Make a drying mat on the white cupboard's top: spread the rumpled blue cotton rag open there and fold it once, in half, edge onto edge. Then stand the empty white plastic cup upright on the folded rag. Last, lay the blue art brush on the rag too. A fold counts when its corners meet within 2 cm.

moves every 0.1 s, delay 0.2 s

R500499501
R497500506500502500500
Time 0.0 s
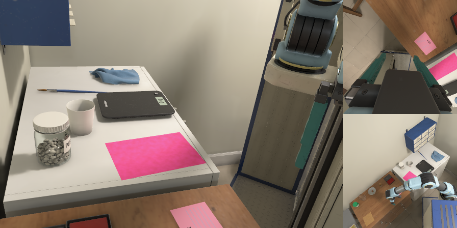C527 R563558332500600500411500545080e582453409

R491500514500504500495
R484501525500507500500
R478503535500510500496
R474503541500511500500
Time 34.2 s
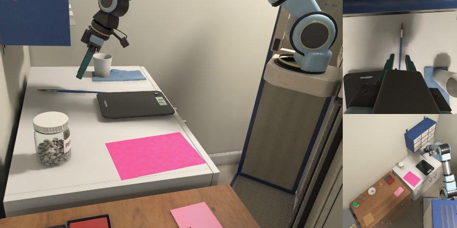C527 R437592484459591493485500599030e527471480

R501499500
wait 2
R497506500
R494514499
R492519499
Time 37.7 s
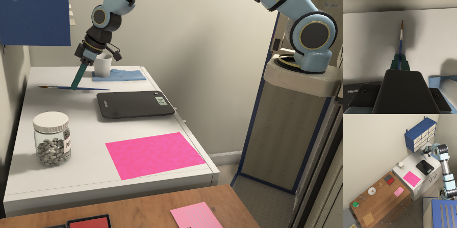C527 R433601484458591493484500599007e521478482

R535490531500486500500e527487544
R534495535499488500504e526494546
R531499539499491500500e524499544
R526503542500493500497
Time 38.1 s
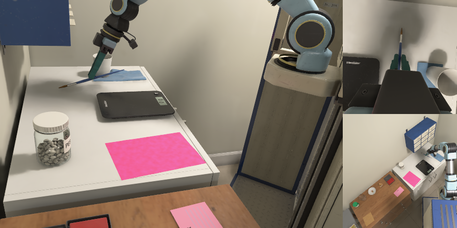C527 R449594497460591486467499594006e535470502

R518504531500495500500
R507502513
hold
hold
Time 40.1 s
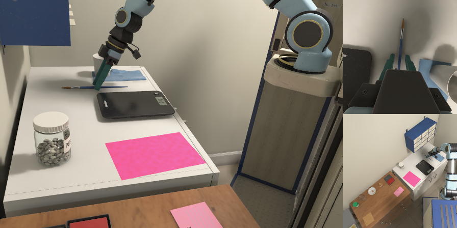C527 R448605496460591486466500594030e529477503

R500499500500500500493
hold
R501500500500500500497
R501499500500500500493
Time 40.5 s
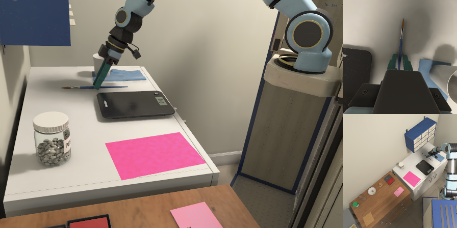C527 R448605496460591486466500594018e529477503

R500499500500500500494
R500499500500500500496
R501499500500500500497
hold
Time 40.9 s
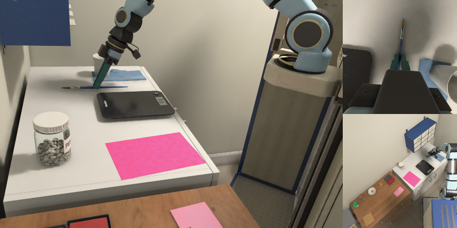C527 R448605496460591486466500594008e529477503

hold
R500499500500500500497
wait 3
R503492502
R506484505
R511482512500499500500
R515486519500497500500
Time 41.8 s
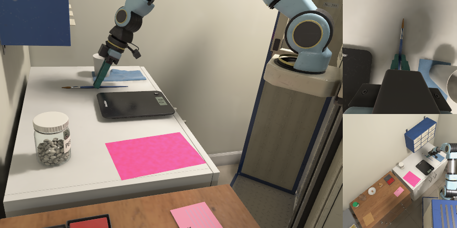C527 R449603497460591486466500594007e531475503

R518491525500495500500
R519495528500494500500
R519497530500495500500
R518499532500495500500
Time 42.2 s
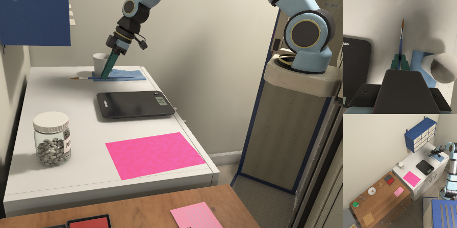C527 R456598506461591484461500592007e539472511

R515501531500496500500
R512503527500497500500
R507507519500498500500
R502511511
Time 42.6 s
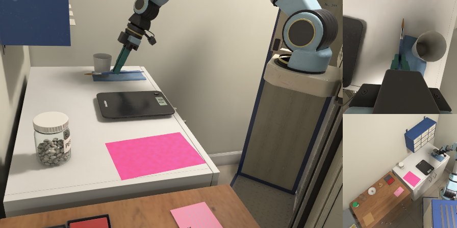C527 R463598519462591481455500589007e546474521

R499512506
R499511504
R500507501
hold
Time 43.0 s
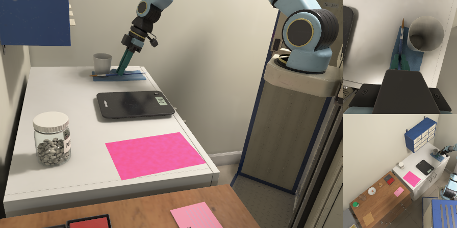C527 R464602524463591481454500589007e546477525

hold
R500499500
R500499500500500500507
hold
hold
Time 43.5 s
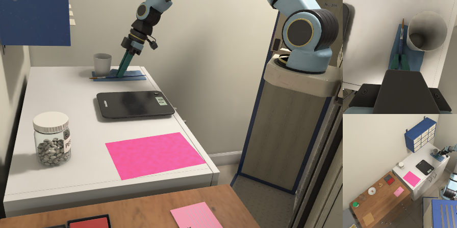C527 R464604524463591481454500589007e545479525

hold
hold
hold
R500499500500500500508
hold
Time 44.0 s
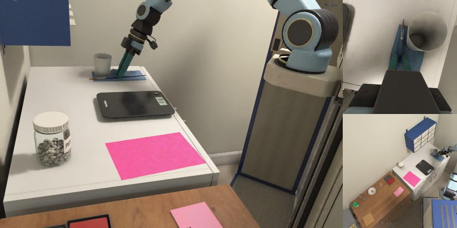C527 R464604524463591481454500589014e545479525

R501498500
R502497500
R502495501
R504488502
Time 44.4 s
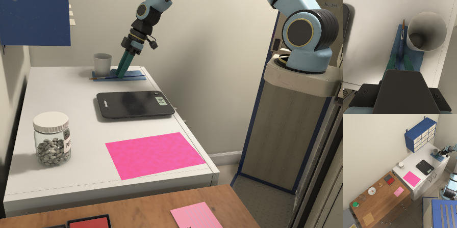C527 R464604524463591481454500589022e545478525

R506479502500500500503
R511467501
R517459500500500500506
R524458493e525464480
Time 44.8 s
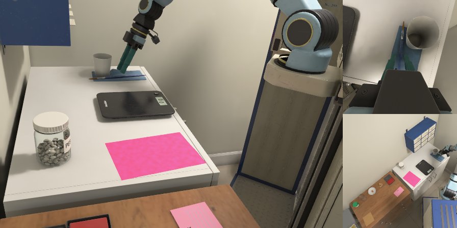C527 R466597525463591481454500589025e548475524

R528461486500500500506e524462470
R529463483e523464465
R528466484499499500503e523469467
R523474487e519478475
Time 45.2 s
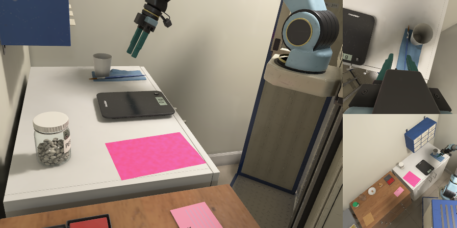C527 R478577520462591481455499589037e561455511

R515483491e513486482
R507491495500500499500
hold
R501500500
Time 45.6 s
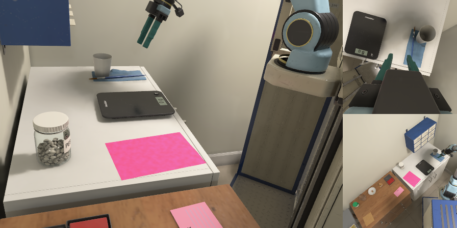C527 R485569515462590481454500589040e567449503

hold
hold
hold
hold
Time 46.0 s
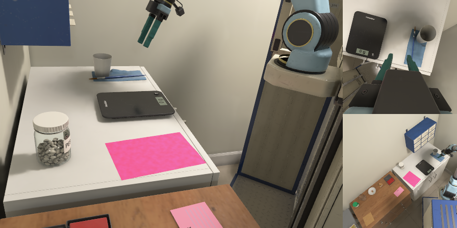C527 R485569515463591481454500589040e567448502

hold
hold
hold
hold
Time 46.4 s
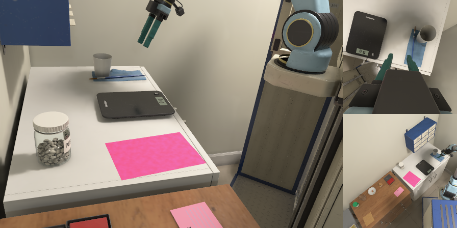C527 R485569515463591481454500589040e567448502

done
